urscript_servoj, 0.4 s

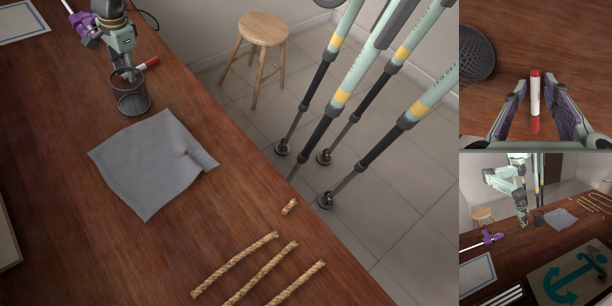R joints 20 99 -96 89 -81 84 14, 736 235 769, 0 0 -100, 82 -57 0, 32. Torso joints 577. Camera 409 791 1312, 0 -54 -84, -98 -16 10
servoj([0.3450, 1.7209, -1.6753, 1.5616, -1.4205, 1.4634, 0.2428])
rq_move(187)
set_torso([0.577])

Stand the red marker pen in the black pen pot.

servoj([0.3428, 1.7204, -1.6766, 1.5566, -1.4208, 1.4634, 0.2398])
rq_move(234)
